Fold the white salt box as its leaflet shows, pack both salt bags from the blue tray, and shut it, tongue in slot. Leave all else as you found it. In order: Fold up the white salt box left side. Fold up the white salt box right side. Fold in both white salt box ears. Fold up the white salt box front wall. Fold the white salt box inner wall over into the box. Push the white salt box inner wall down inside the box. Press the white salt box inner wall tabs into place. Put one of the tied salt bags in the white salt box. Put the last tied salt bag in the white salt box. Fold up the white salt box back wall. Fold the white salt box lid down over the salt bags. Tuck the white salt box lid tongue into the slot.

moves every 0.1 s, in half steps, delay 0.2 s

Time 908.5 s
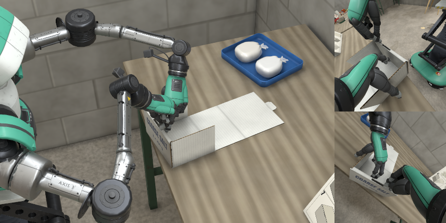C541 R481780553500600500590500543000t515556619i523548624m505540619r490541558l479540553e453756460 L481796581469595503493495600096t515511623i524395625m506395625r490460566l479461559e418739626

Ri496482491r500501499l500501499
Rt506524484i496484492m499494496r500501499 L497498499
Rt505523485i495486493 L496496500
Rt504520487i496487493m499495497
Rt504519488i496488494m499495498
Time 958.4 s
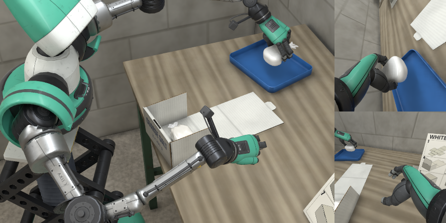C541 R534773518493582557598494521070t515504624i524589625m506589625r490541566l479539559e439761453 L582788648529593521443500582046t516482624i524421625m507422625r490457556l478458551e473734663

L466446465500486500500t500484498i499511499
L453430452500478500500e461436534
L440434440500472500500t501484497e457432527
L431450431498470501500m500507499
L423470422499466503500t501484497i499511499e471460514
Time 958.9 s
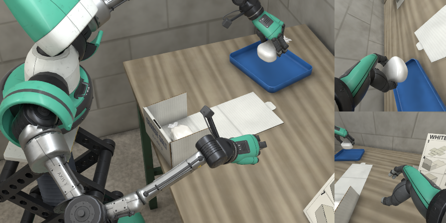C541 R534773518493582557598494521070t515504624i524589625m506589625r490541566l479539559e439760453 L573776640527593525432500573044t515481624i524422626m506423625r490457556l478458551e467724670

L420480416499464503500m500507498e480468505
L416488416500462500500t501484497
L415490419500462500500i499511498m500507498
L416492423499462503500
L419490423499460503500
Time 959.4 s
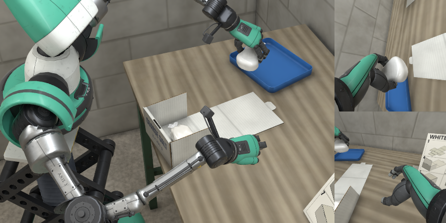C541 R534773518493582557598494521070t515504624i524589625m506589625r490541566l479539559e439761453 L551770619518593531412501548042t515481624i524423626m506424625r490457556l478458551e459713673

L417488424501460502500e521458448
L415484423501462502500e522454439
L415488421501462502500e527460427
L417494420499462503500e529464417
L416502416500462504500e530470406
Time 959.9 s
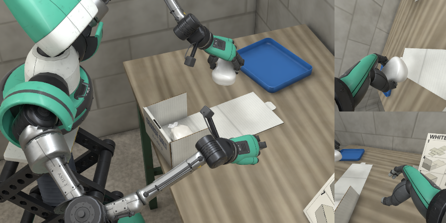C541 R534773518493582557598494521070t515504624i524589625m506589625r490541566l479539559e439761453 L528767599506593535401501514041t515481624i524424625m507425625r490457556l478458551e463703662

L415506414500462504500e530478397
L415510414502462504500e520476389
L417512420501462502500e514482389
L428526433499466503500e515502406
L443542450499474503500e517516423
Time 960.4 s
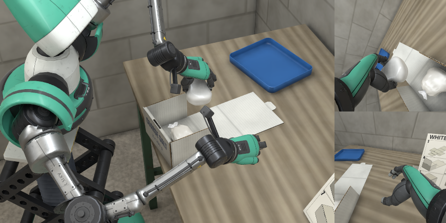C541 R534773518493582557598494521070t515504624i524589625m506589625r490541566l479539559e439761453 L505768577494593535402501479041t515481624i524424625m507425625r490457556l478458551e470694637

L466566472499484503500e524536449
L487580486t501484497e529550468
L496574495499498503500e523542478
L499556498
L500540500
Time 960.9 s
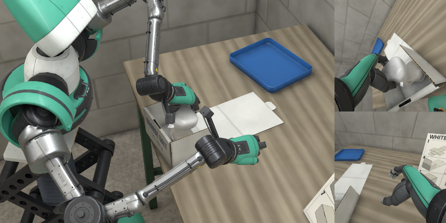C541 R534773518493582557598494521070t515504624i524589625m506589625r490541566l479539559e439761453 L495784567487593533407500462041t515480624i524424625m507425625r490457556l478458551e476701619

L499532498
L499522498
L500512500
L500504500
hold
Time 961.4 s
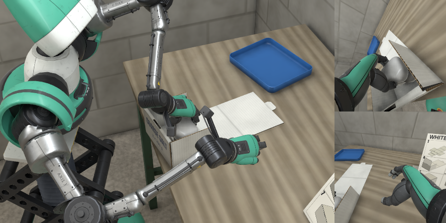C541 R534773518493582557598494521070t515504624i524589625m506589625r490541566l479539559e439761453 L495794567486593533407500462041t515480624i524424625m507425625r490457556l478458551e478707616

hold
hold
hold
hold
L500500500
L499504498
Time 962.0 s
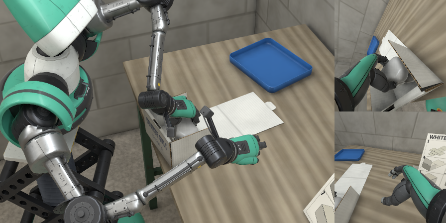C541 R534773518493582557598494521070t515504624i524589625m506589625r490541566l479539559e439761453 L495795567486593533407500462041t515480624i524424625m506425625r490457556l478458551e479707615

L499508498t501489498i499507499m500504499r500501502l500501501
L498510501t500498500i499502500m499500500r500502506l501501503
L498506501t500509500i500493500m500492500r500503507l501502507
L497504499t500514500i500488500m500487500r500501507l500501505
Lt500512500i500489500m501488500
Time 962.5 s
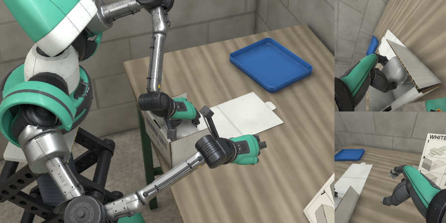C541 R534773518493582557598494521070t515504624i524589625m506589625r490541566l479539559e439761453 L495796567487593533407500462047t515484624i524422626m506422625r490459560l478460553e479708615

Lt500509500i500492499m500493500r500500502l500500502
Lt500501500i500499500m500499500r500500502
Lt500502500i500498500m500498500r500500501
Lt500506500i500494500m500493500l501500501
R502500499502502499500 L500494500
